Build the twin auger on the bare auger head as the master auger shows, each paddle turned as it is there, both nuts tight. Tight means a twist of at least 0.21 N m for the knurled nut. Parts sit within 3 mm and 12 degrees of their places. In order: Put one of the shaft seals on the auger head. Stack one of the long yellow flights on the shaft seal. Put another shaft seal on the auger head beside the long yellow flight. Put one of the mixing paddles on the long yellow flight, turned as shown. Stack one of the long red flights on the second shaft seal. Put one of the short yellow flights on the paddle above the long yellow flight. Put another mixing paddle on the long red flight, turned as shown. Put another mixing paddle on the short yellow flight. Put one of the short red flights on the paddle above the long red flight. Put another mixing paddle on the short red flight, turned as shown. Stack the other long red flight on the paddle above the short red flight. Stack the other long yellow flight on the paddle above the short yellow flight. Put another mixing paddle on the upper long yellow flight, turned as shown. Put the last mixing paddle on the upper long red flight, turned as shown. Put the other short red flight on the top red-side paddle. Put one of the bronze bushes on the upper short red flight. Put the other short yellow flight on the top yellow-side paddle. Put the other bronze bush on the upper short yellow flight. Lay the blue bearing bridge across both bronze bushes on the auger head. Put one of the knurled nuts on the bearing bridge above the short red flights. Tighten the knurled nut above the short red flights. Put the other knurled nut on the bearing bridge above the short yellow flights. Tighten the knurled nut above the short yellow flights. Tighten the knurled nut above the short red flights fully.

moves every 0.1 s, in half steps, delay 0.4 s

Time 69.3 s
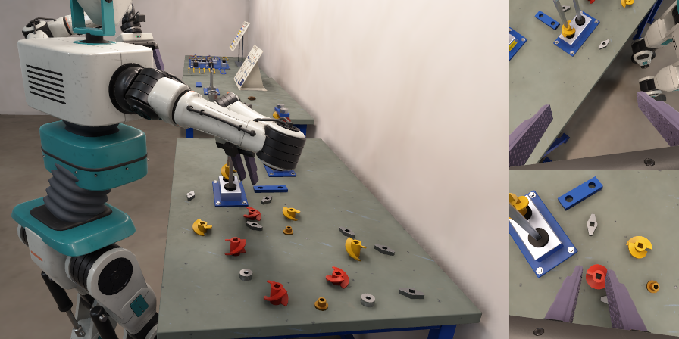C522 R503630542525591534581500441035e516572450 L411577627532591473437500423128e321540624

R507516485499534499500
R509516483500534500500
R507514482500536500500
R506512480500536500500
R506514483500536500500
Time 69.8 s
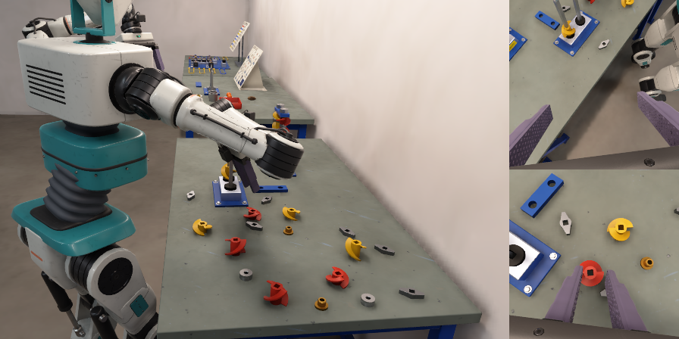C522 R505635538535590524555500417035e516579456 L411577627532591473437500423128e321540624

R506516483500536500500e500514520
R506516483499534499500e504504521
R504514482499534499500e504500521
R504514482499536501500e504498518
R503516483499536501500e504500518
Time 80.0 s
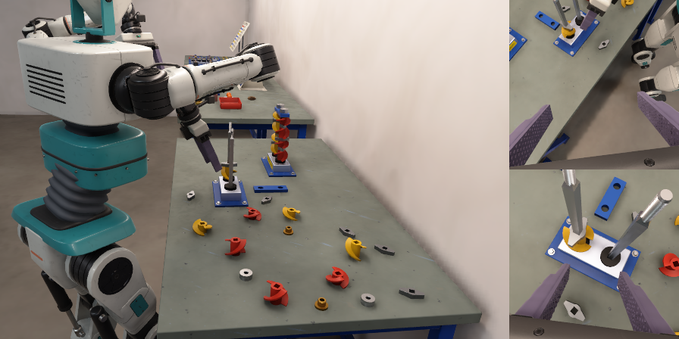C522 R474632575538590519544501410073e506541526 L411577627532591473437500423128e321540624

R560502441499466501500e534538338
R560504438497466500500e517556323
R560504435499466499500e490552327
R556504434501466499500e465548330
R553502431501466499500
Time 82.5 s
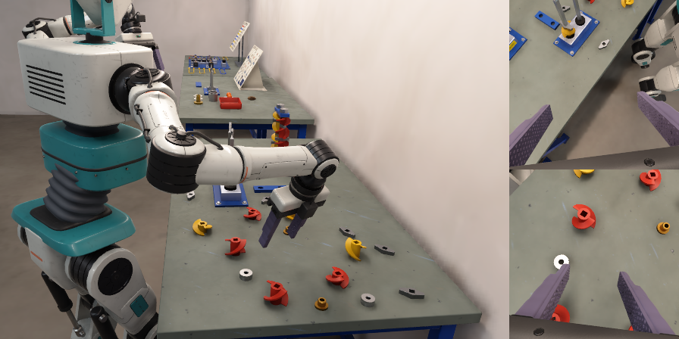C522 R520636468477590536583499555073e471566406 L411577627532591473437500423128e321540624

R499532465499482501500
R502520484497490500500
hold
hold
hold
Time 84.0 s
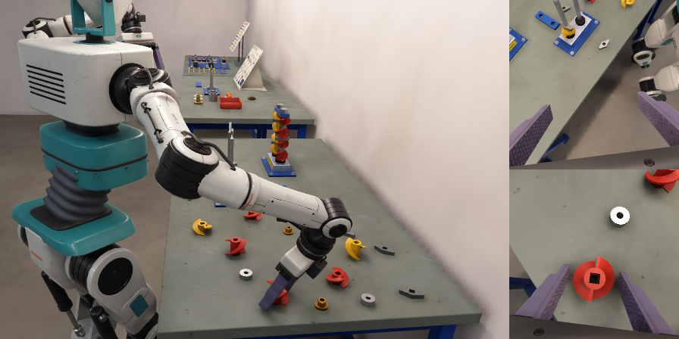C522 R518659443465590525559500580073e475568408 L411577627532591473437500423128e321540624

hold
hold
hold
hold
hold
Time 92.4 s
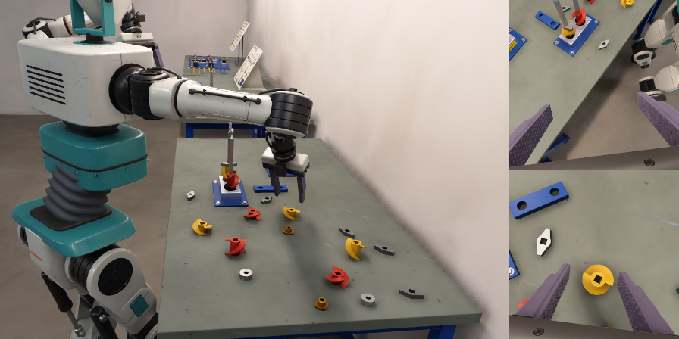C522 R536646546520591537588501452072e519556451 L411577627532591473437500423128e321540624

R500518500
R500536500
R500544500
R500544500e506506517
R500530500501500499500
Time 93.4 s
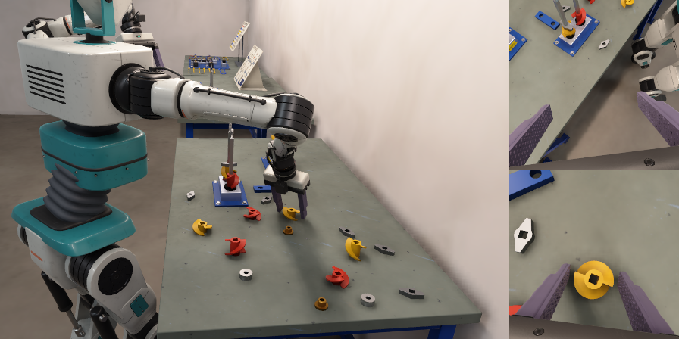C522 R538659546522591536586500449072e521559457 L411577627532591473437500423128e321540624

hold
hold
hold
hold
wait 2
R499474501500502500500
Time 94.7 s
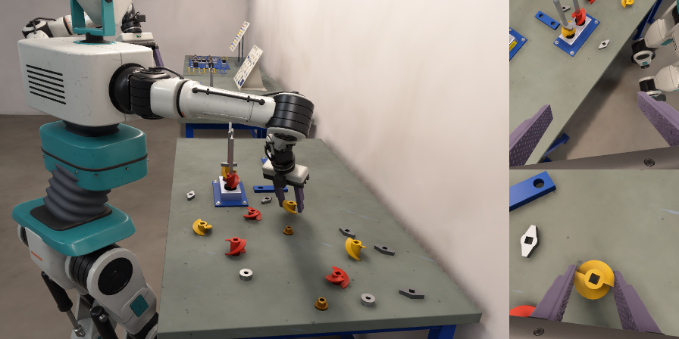C522 R537651546523590536584500446053e520557455 L411577627532591473437500423128e321540624

R469416531500516500500e508470537
R467418532500516500500e508470542
R463418534500516500500e507464552
R460422536499518501500
R457424539499518501500
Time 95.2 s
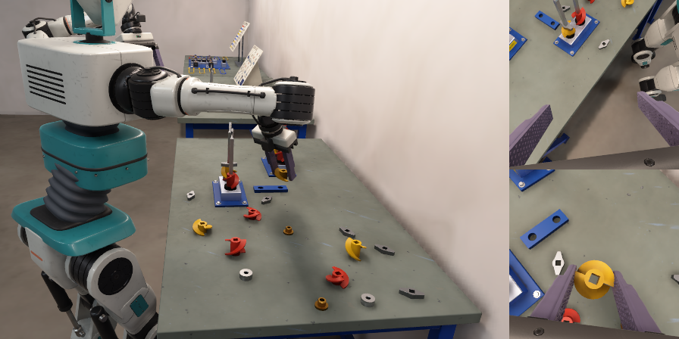C522 R530629553528590532575500434053e521551458 L411577627532591473437500423128e321540624

R454430542500516500500
R452436545500516500500
R446446550500516500500
R440456556500516500500e477456593
R433470560500516500500
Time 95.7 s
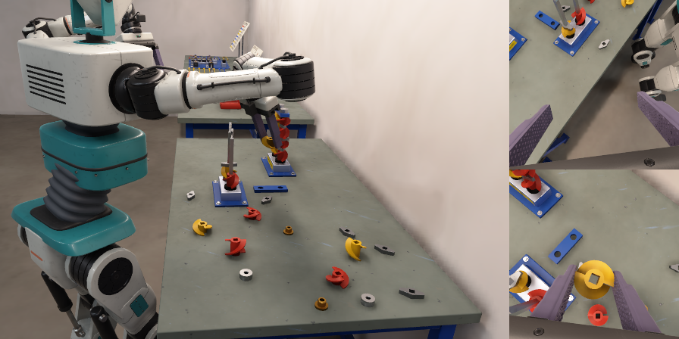C522 R518605563533591526562500422053e523541474 L411577627532591473437500423128e321540624

R432484562500516500500
R432498562500516500500
R434508562501516499500
R446514550503512500500
R463512534501508501500
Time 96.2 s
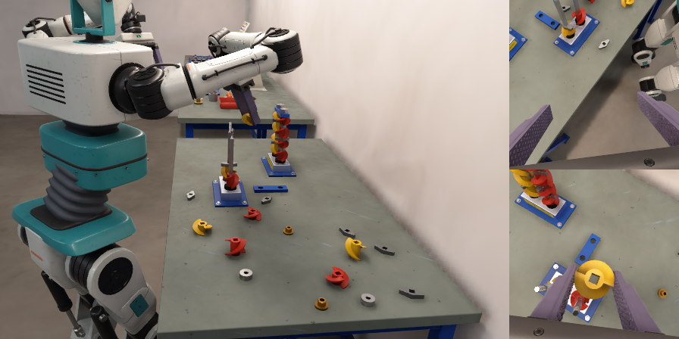C522 R503593577537591521550500414053e518530498 L411577627532591473437500423128e321540624

R481508515501504501500
hold
R500500500
hold
R500500500
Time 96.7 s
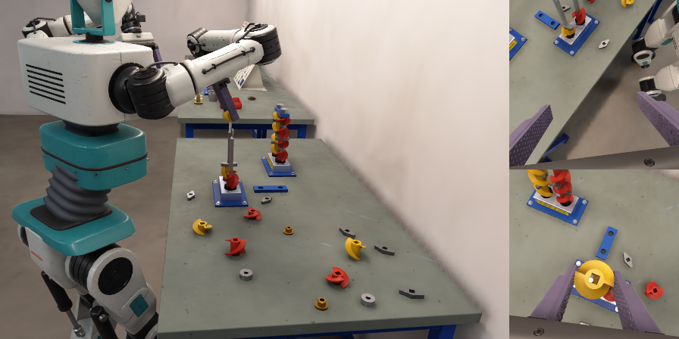C522 R487595592539591516538500407053e507529521 L411577627532591473437500423128e321540624

R500504500
R501510501
R501514501
R500518500
R500528500
R500536500
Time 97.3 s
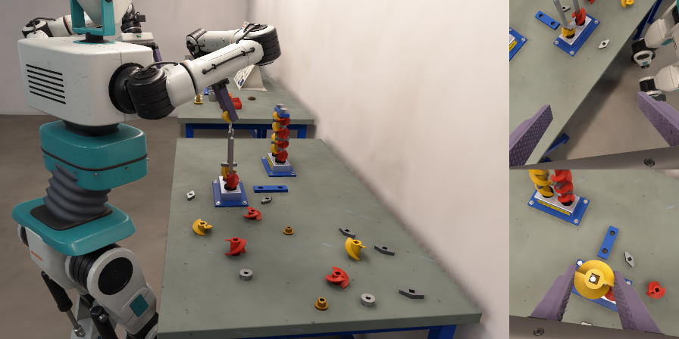C522 R487595592539591516538500407053e506529521 L411577627532591473437500423128e321540624

R500538500e499512507
R500538500
R500550500
R500566500
R500574500
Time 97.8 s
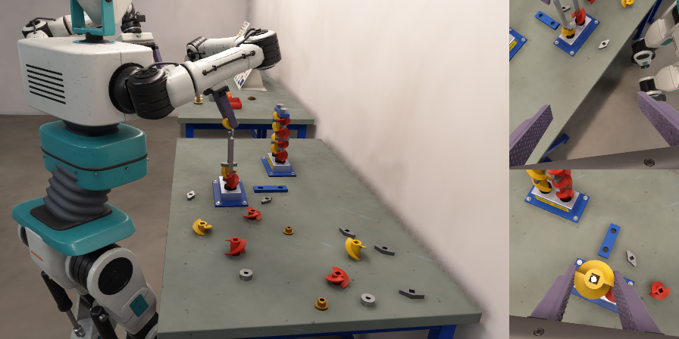C522 R487602592539591516538500407053e507533522 L411577627532591473437500423128e321540624

R500574500
R500572500
R500568500
R500548500
R500526500500500500514
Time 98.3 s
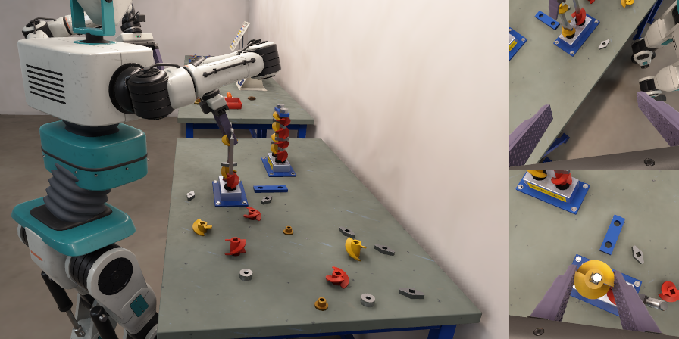C522 R487618592539591516538500407053e507540525 L411577627532591473437500423128e321540624

R500510500
hold
hold
hold
hold
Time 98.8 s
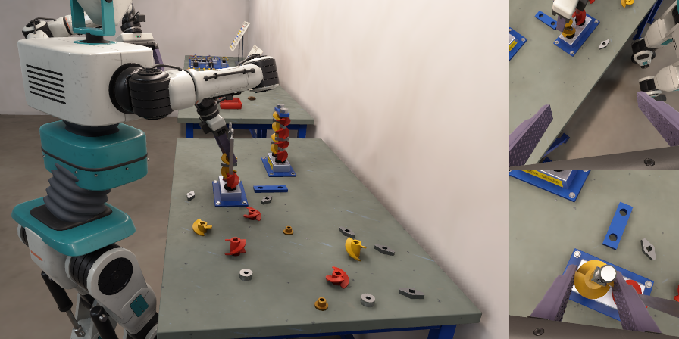C522 R487633592539591516538500407053e507548527 L411577627532591473437500423128e321540624

R500474500e500480497 L511518486500496500460
R500444500500500500476e500464494 L524540470500490500460
R500420500e502452487 L536556456500488500460
R500406500 L543568449500486500460
R500400500 L547572445500484500473
R503402497 L546570444500482497500
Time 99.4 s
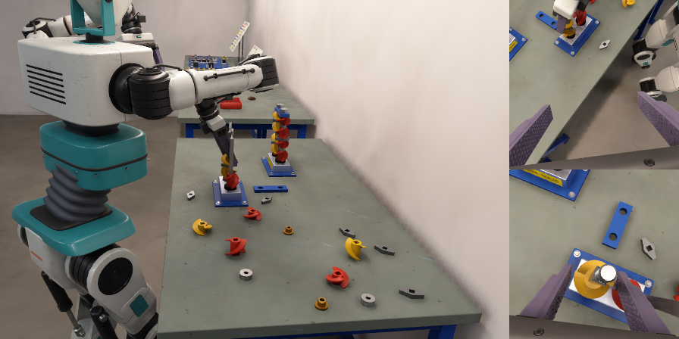C522 R487631592539591516538500407067e507547527 L412579626533591474438500422128e321540624

R511412486499502499500 L546570444500482497500
R521430473500504500500 L547568442499484499500
R541466451500508500500 L549570444500484500500e551502517
R559500431500510500500 L549570444500484500500e559502517
R564518423500510500500 L549568441499484499500
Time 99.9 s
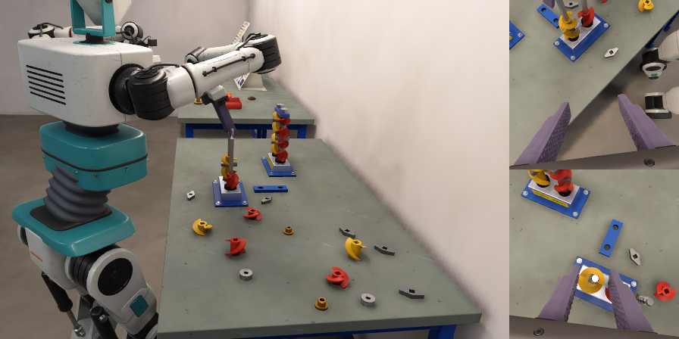C522 R487606592539591516538500407043e507534522 L423597612536591479449500414072e324544626

R564522423499512499500 L547568442499482499500
R561524423497512500500 L546568444501482499500
R561526423499512501500 L547570445501484499500
R561526423500512500500e519516414 L547572445500484500500
R563526424499510499500 L546572447500482500500
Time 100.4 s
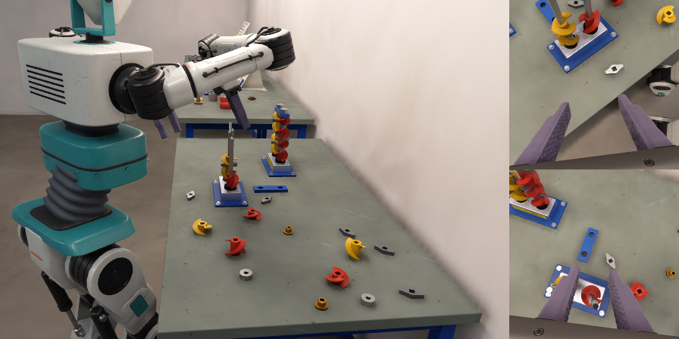C522 R500598577540590514531501405043e515531506 L437616596539591484464499407072e340546631

R561524426499510499500 L543576449501482499500
R561526423499512499500 L540576455501484499500e574560481
R561528423499512501500 L527566471501488499500e551550481
R561528426499512501500 L513550485500492500500e524538487
R560528424499512499500 L506526494e509520494
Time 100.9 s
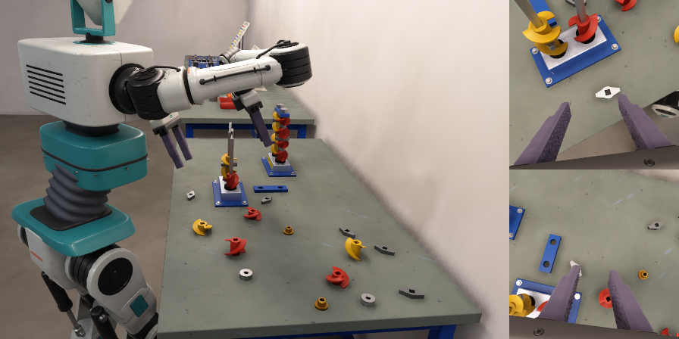C522 R515604557541591510522501402043e522536482 L448634582540591490478500403072e365556632

R560526424499510499500 L501508501
R560528424500510500500
R563528424500512500500
R563528424499512499500 L500500500
R560528424499512499500
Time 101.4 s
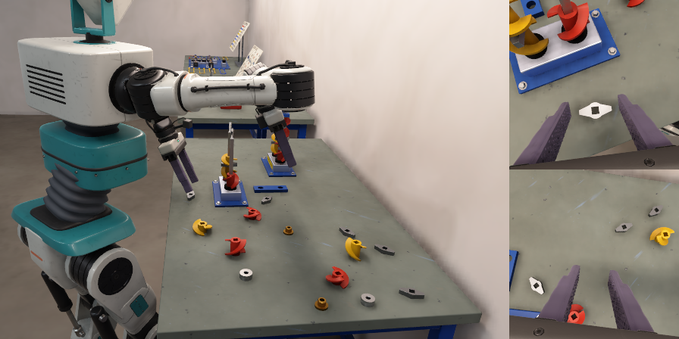C522 R533612536542591505511500401043e521545458 L456651573541591495489500401072e378568627

R561528426501512499500
R561528426501510499500
R560528424499510499500
R560528424499512499500
R561528426500512500500
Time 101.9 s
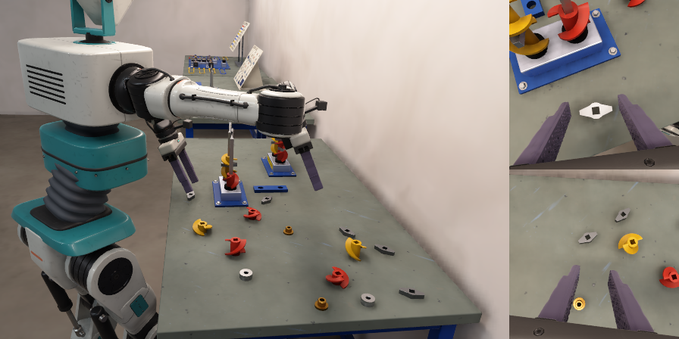C522 R551621513542591500499500400043e513553439 L456651573542591495489500401072e377568627

R561530426500510500500
R561530426499510499500e485508487
R560532424499512499500e489510491
R560532427501512499500 L500500500
R559532426501512499500
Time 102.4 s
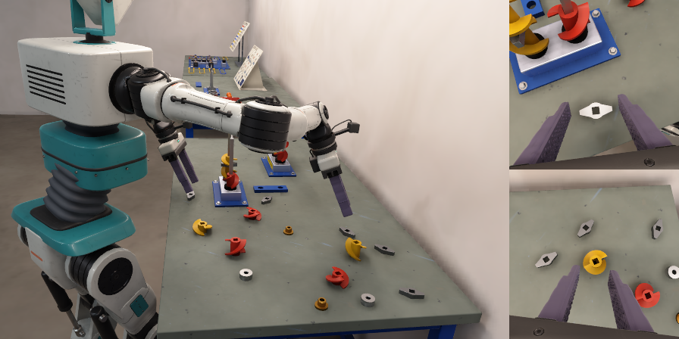C522 R569629492541591495489500401043e506556429 L456651573542591495489500401072e377568627

R559534426499510499500
R560534427499510499500
R559538428500510500500
R554542433500510500500
R539540451499508499500
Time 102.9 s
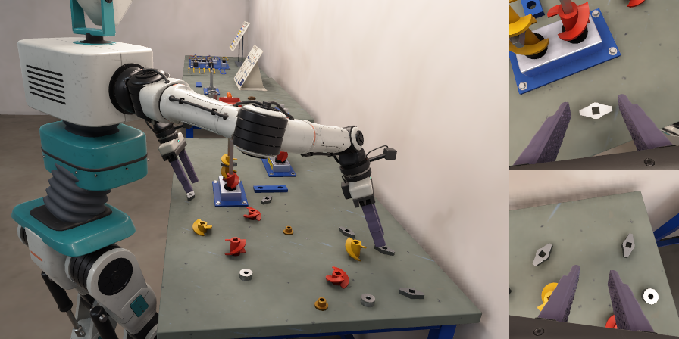C522 R586638470541591491478500402043e505557427 L456651573542591495489500401072e377568627

R523534472500506497500
R511522489
hold
hold
hold
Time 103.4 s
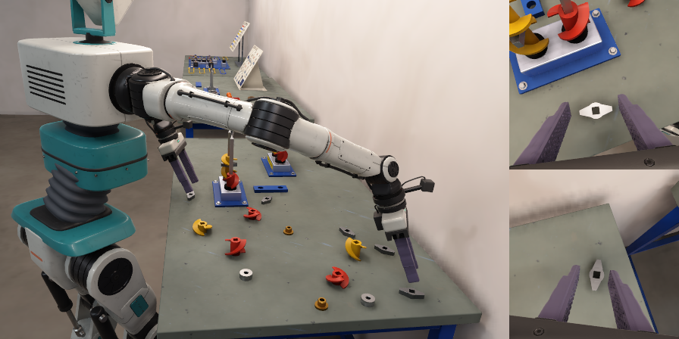C522 R600649452540591487469500405043e510556435 L456651573542591495489500401072e377568627

hold
R499516499
R499534499
R500540500
R500534500
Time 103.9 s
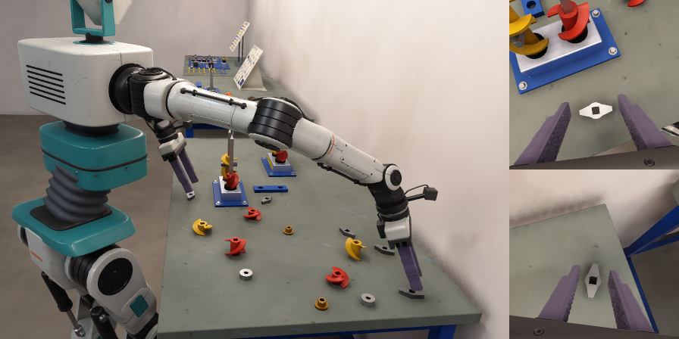C522 R602652451540591486468500405043e512557436 L456651573542591495489500401072e378568627

R499518499
hold
hold
R500502500500500500471
hold
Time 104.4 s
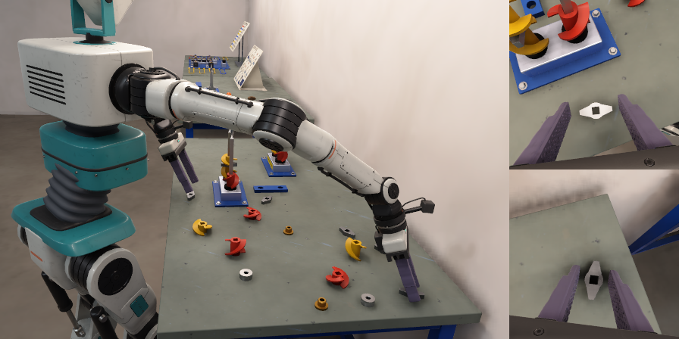C522 R602660450540591486468500405043e514558440 L456652573542591495489500401072e378568627

hold
hold
hold
hold
hold
hold
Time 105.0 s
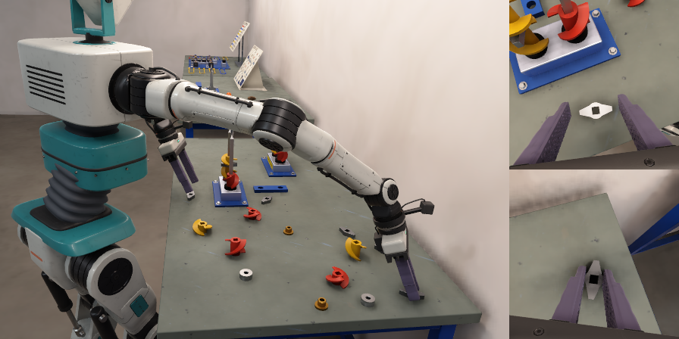C522 R602660450540590486468500405026e514558440 L456651573542591495489500401072e378568627

R484482510500494500500
R467462521500486500500
R453448532500478500500
R443442545501472501500
R439442555501468501500e454498444
R437446559500466500500e461496457
R439452563500468500500
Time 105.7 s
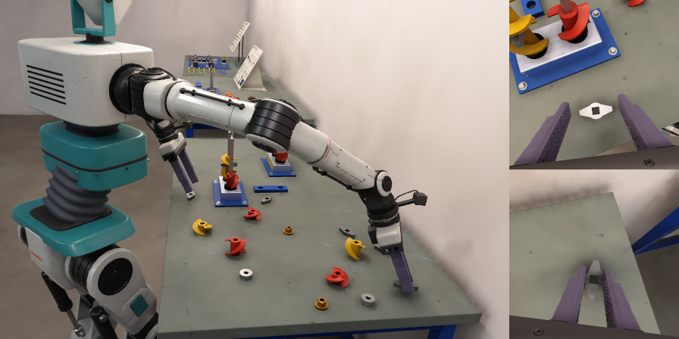C522 R597654453541590489475500403026e511557435 L456652573542591495489500401072e378568627

R439454566500468503500
R437456567500466503500
R437458570501466501500
R437460573501468501500
R437462573500468503500e496508499
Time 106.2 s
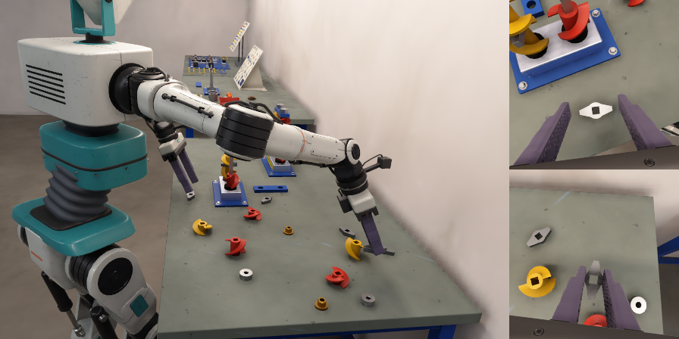C522 R580639469543590502505500400026e498556420 L456652573542591495489500401072e377568627

R437462573499466501500
R439462572500466500500
R437462573501466501500
R439462574501468501500
R440464576501468501500
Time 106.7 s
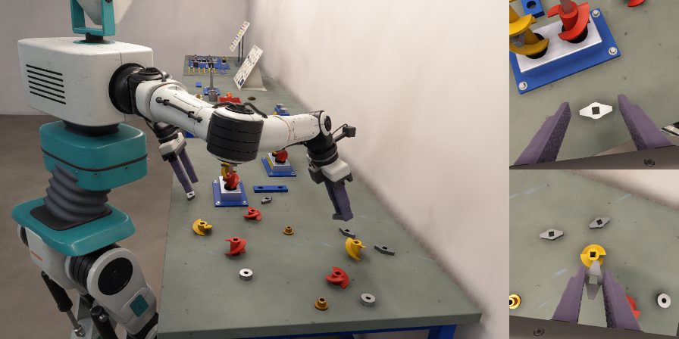C522 R562627489540591515536499407026e494556417 L456651573542591495489500401072e378568627

R440464576501466501500
R439464574500466500500
R437466573500468500500
R439466574501468501500
R439466574501468501500
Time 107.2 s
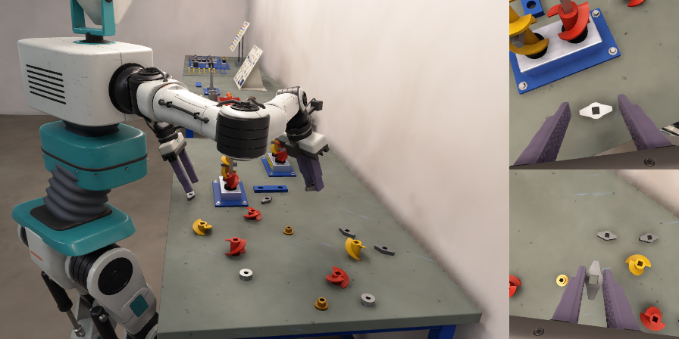C522 R545617509533591527564500423026e497556420 L456652573542591495489500401072e378568627

R437466573500468500500
R436468574500466500500
R436470574500466500500
R436470574501468501500e536480568
R436470574501468501500e533476571
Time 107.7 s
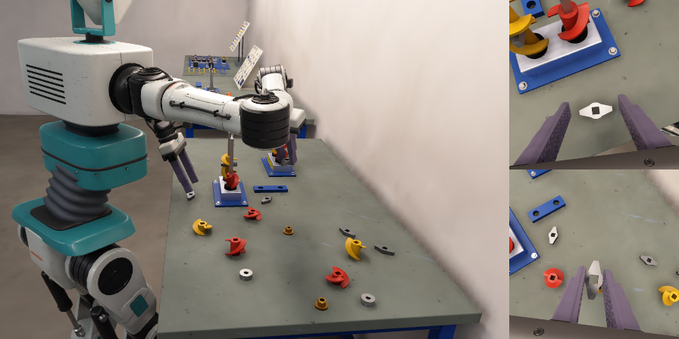C522 R528607530523591536584500446026e507554430 L456651573542591495489500401072e378568627

R436472574500468500500e530472577
R436476574500468500500
R433480574501466501500
R433486574501466501500
R436490572501468501500
